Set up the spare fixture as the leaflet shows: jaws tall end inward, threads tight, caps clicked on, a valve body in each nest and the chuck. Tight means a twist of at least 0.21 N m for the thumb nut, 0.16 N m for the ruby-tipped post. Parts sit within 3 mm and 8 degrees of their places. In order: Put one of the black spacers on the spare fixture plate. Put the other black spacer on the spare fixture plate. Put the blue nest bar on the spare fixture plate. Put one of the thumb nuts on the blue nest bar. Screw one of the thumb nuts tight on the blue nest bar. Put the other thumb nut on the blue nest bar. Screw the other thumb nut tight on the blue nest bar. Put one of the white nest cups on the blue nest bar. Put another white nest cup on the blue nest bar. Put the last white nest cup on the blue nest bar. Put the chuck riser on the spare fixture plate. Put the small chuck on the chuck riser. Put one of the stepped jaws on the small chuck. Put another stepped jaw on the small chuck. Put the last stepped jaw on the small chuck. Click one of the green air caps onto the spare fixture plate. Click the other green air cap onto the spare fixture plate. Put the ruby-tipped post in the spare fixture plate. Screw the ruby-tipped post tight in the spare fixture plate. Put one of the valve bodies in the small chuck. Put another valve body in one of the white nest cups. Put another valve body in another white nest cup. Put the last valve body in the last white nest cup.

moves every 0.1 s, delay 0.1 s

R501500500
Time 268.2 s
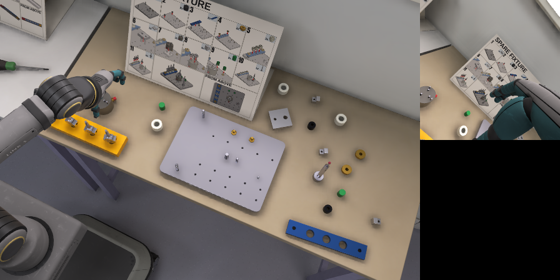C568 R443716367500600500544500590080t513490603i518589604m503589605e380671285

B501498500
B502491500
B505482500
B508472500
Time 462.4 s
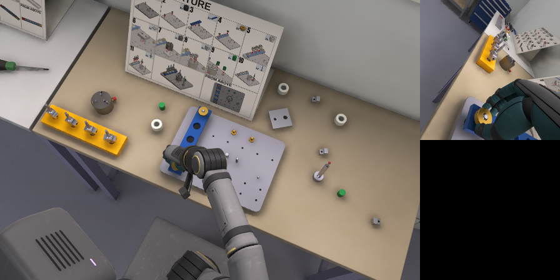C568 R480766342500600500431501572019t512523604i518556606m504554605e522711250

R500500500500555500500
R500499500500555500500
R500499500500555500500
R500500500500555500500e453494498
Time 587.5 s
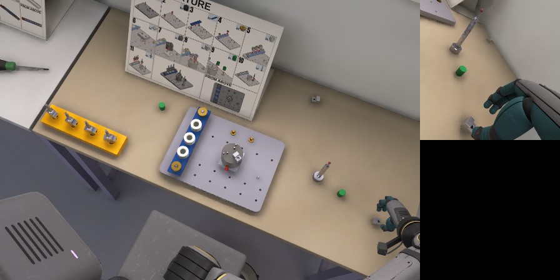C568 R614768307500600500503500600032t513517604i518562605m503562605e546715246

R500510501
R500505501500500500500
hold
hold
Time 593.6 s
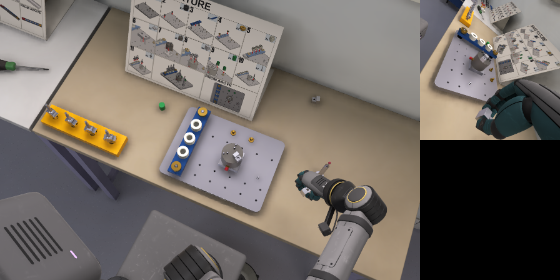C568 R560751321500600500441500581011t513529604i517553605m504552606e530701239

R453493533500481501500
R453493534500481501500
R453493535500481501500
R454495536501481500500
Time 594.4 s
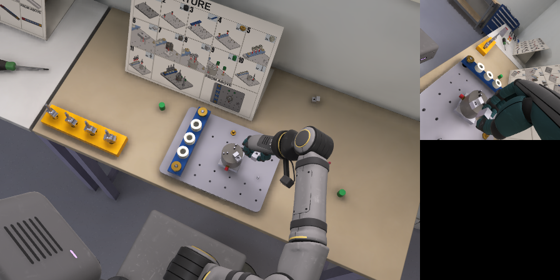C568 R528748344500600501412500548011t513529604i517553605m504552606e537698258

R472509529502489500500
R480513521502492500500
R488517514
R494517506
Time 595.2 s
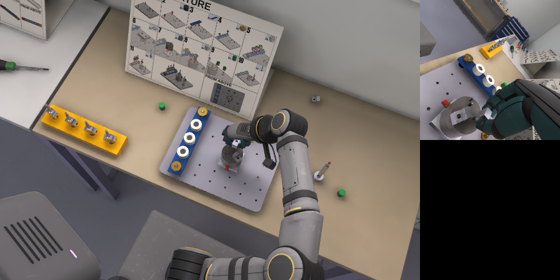C568 R520756353500600503407499538011t513529604i517553605m504552606e541699267

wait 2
R500501499501499500500
R500502499502499500500
R500502499
R500502500
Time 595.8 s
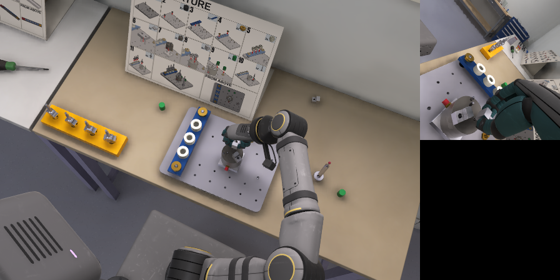C568 R520756353500600504407499537011t513529604i517553605m504552606e541700267

R500502500
R500503500
R500503500
R500503500
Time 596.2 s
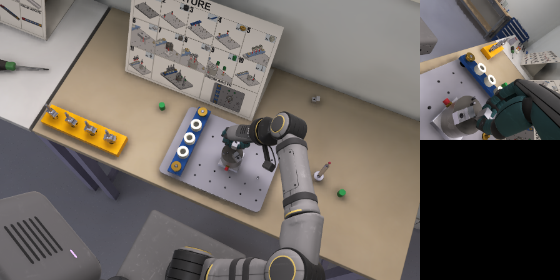C568 R520757353500600505407498537011t513529604i517553605m504552606e541700267

R500503500
R500503500
hold
hold
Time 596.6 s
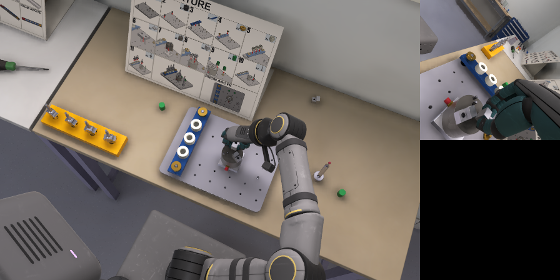C568 R519758353500600505407498537011t513529604i517553605m504552606e541700267

hold
R501501500
R501502500501500501500
hold
R500503500
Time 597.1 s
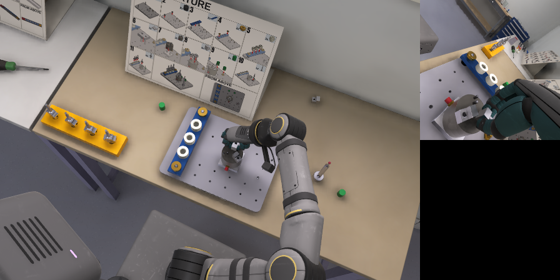C568 R520759353500600505407498537011t513529604i517553605m504552606e541700267

hold
R500502501
R501501501
R501501501
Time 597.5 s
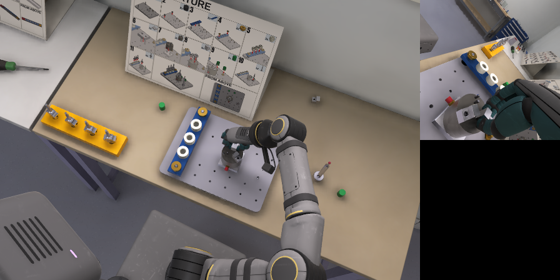C568 R519759353499600505407497537011t513529604i517553605m504552606e542701266

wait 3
Rt499501500i501500500m499500500
Rt499500500i501500500m499500500
Rt500499500i500501500m500501500
Ri499501500m501501500
Rt500499500i499502500m501502500
R500500500t500498500i500502500m500503500
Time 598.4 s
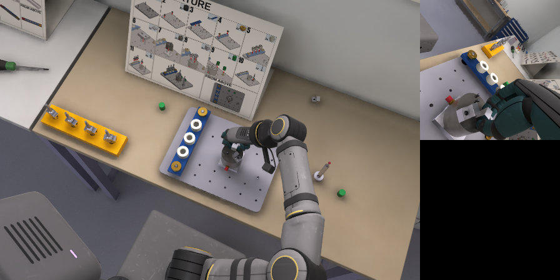C568 R520760353499600505407497537014t513527604i517554605m504554606e542701266

Rt500493500i500505500m500505500
Rt500489500i500506500m500506500
Rt500489500i500504500
Rt500491499m499502499
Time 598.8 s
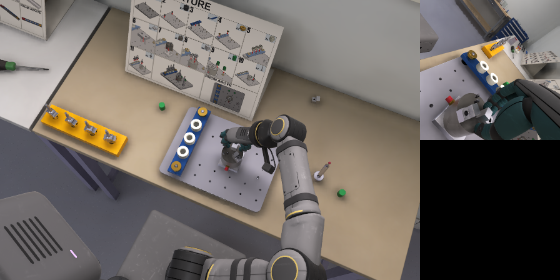C568 R519760353499600505407497537026t513520604i517560605m504560606e542701266

Rt500494499
Rt500501500
hold
Rt500504501
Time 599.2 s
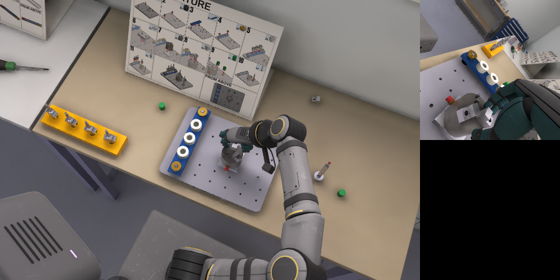C568 R520760353499600505407497537033t512515604i517560605m503561605e542701266

hold
hold
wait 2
R500495500
R500490500
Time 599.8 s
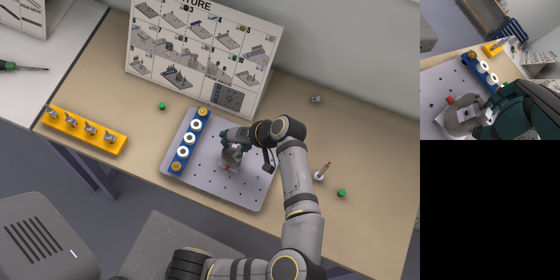C568 R520760353499600505407497537030t513518605i517560605m503561605e542701266

R500483500500501500500
R501478501500502500500
R505474504500506500500
R511474509499511500500
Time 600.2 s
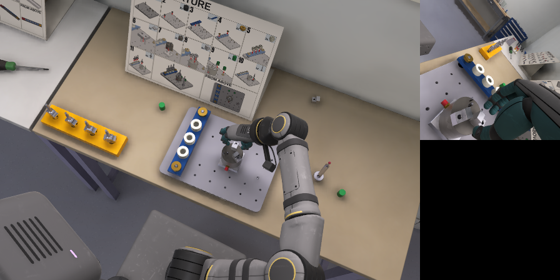C568 R520754353499600506407497538030t513518605i517560605m503561605e541700266

R519480514499516500500
R525488518498519501500
R529494521499522501500
R531497523499524500500
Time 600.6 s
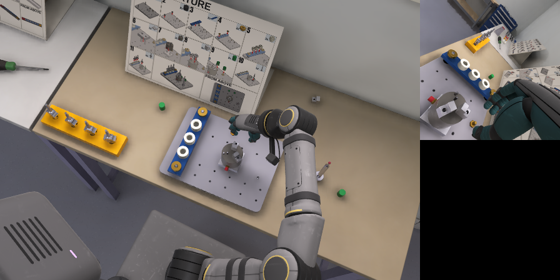C568 R525748357500600504415498553030t513518605i517560605m503561605e538697266

R533498524499525500500
R533498524498525500500
R534498525498525500500
R534498524499525500500
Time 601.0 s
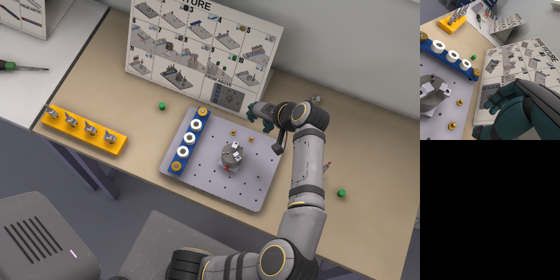C568 R536748365500600502433499574030t513518605i517560605m503561605e537696270

R535499525499525500500
R535501525499525500500
R537504527499525500500
R540508529500525500500
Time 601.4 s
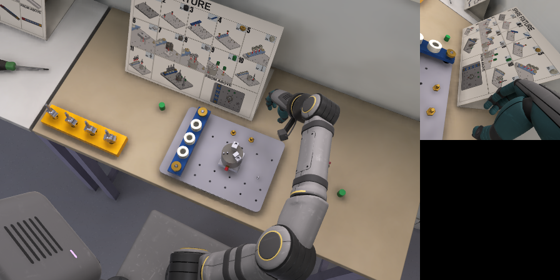C568 R547748373500600500456500590030t513518605i517560605m503561605e537696276

R544513531500524500500
R546517532500523500500
R547521533500522500500
R547522533500522499500
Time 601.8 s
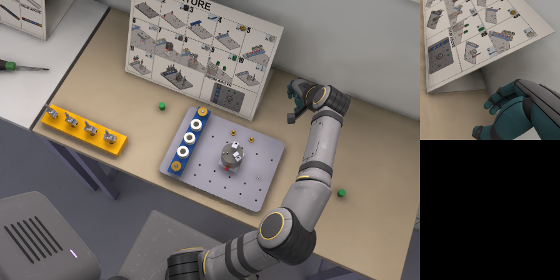C568 R561752383499600500482500598030t513518605i517560605m503561605e538699284

R545524532501520499500
R542525531501519499500e509534534
R535528526501515499500e510537529
R528530521500512499500
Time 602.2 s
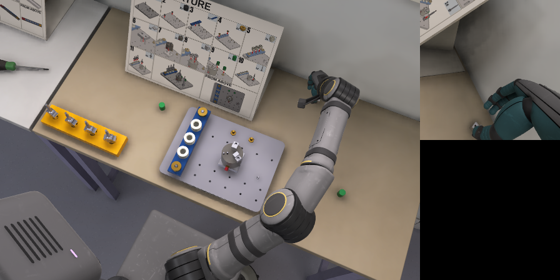C568 R575759393499600500504500600030t513518605i517560605m503561605e541708296

R518530514e508529515
R510528509500504499500
R505524504
R502518502
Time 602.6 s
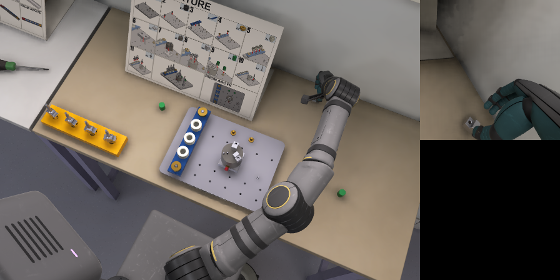C568 R581769398500600500513500599030t513518605i517560605m503561605e544719303

R501511500
R500505500
hold
hold
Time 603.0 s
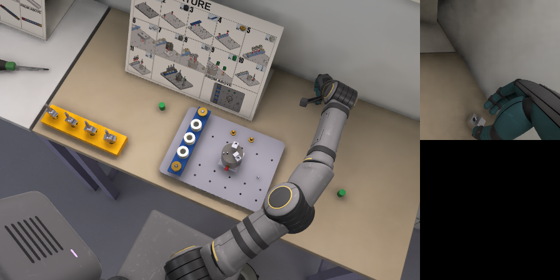C568 R582772398500600500513500599030t513518605i517560605m503561605e545720302

hold
R500503500
R500506499500501500500
R499509499
R499511499
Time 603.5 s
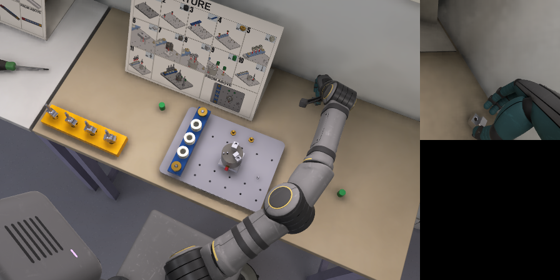C568 R582774398500600500514500599030t513518605i517560605m503561605e545720302

R499510499
R500509500
R500507500
R500506500
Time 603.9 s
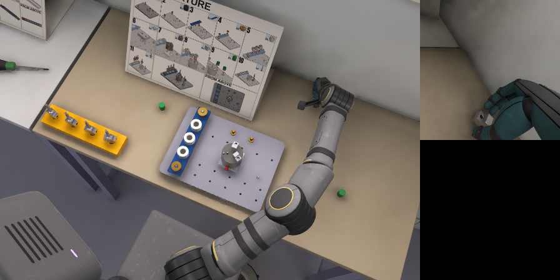C568 R581777398500600500514500599030t513518605i517560605m503561605e545721302

hold
hold
hold
hold
Rt501511500i501494500m500494501
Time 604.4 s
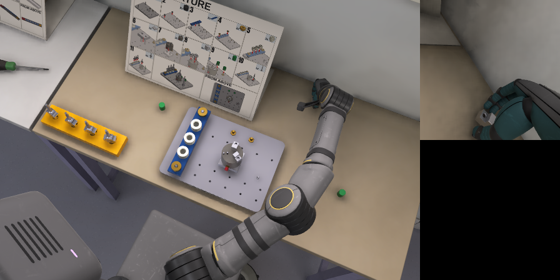C568 R581778398500600500514500599030t513518605i517560605m503561605e546721302

hold
Ri500494500m500494500
Ri500496500m500496500
hold
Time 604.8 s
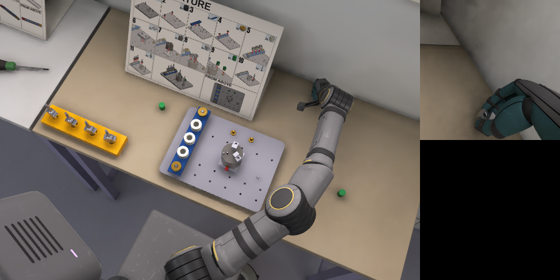C568 R581778398500600500514500599014t514528605i518555605m503555606e546721302

Rt500503500i500497500m500498500
Rt500505499i500496499m500498499
Rt500506498i500495499m501497498
Rt499505498i499494498
Rt499504498m501496498
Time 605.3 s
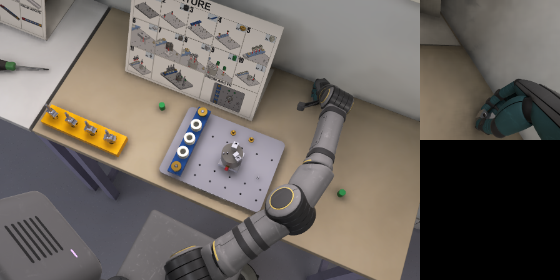C568 R581778398500600500514500599011t513528605i518552606m504553605e546721302

Rt499506498
hold
hold
R500496499
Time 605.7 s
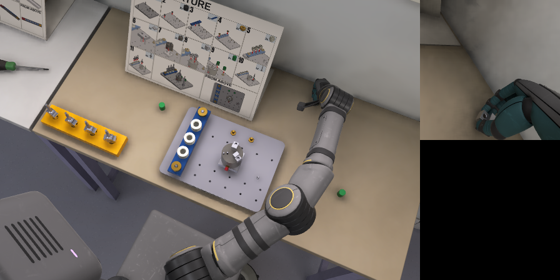C568 R581778398500600500514500599011t512527605i517551605m504552604e546721302

R499492499
R498485498
R497480498500499500500
R496473496
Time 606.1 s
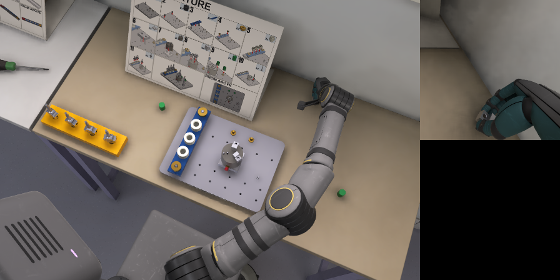C568 R581775397500600500514500599011t512527605i517551605m504552604e545720302

R493468494
R487465489500498500500
R480465483500497500500
R471468477500496500500
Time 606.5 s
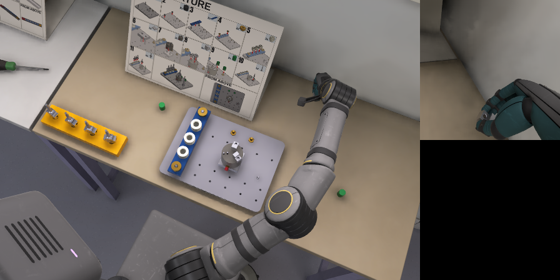C568 R578765395500600500512500599011t512527605i517551605m504552604e544716299

R464473470500496501500
R460476467500496501500
R459478465500496501500e480463461
R458479465499496500500
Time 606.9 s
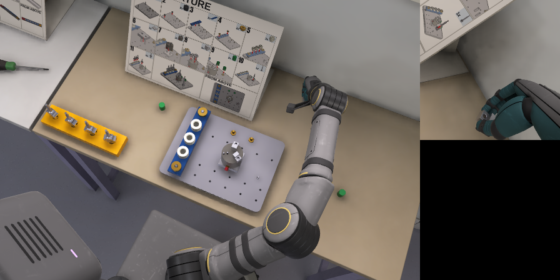C568 R565755385500600501507499600011t512527605i517551605m504552604e540701284

R457481465499496500500
R456483466499496501500
R455485467499496501500
R454488468499495501500
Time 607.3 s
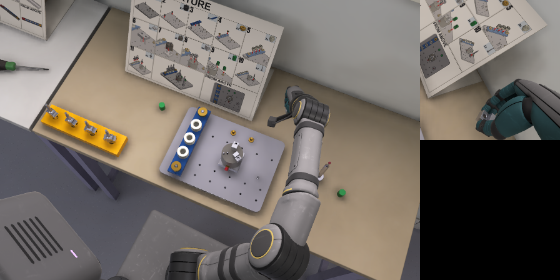C568 R551749373500600501503499600011t512527605i517551605m504552604e531691273

R452491469499495501500
R452493469500495501500
R451493469500496501500
R452492469500496501500
